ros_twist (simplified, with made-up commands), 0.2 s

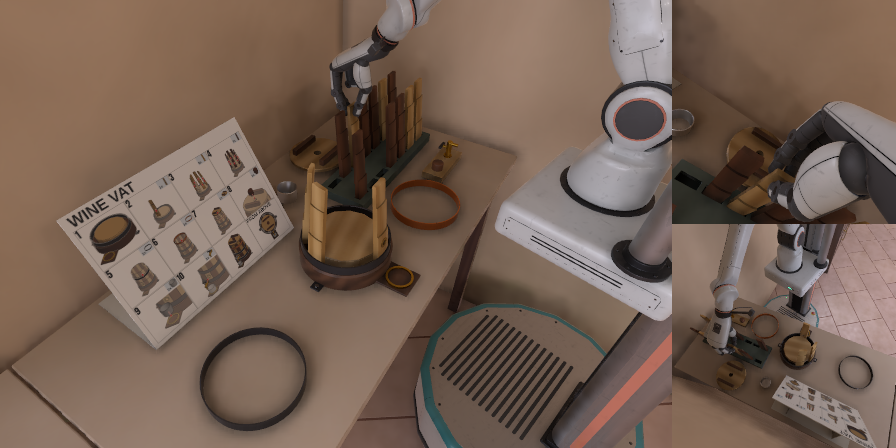R 670 95 955, -5 -1 -100, 98 20 -5, 5, tips 22 53 176, 34 79 178, 10 79 177, -14 57 89, -30 57 80. Camera -69 865 1533, 53 -51 -68, -69 -72 0

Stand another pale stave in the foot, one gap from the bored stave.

twist: {linear: {x: 0.002, y: 0.000, z: 0.023}, angular: {x: 0.00, y: 0.00, z: 0.00}}
gripper: {position: 0.000}
thumb: {thumb_x: 0.002, thumb_y: -0.003, thumb_z: 0.006}
index: {index_x: 0.000, index_y: -0.006, index_z: -0.002}
middle: {middle_x: 0.000, middle_y: 0.000, middle_z: 0.000}
ring: {ring_x: 0.000, ring_y: 0.005, ring_z: -0.012}
little: {little_x: -0.004, little_y: 0.003, little_z: -0.009}
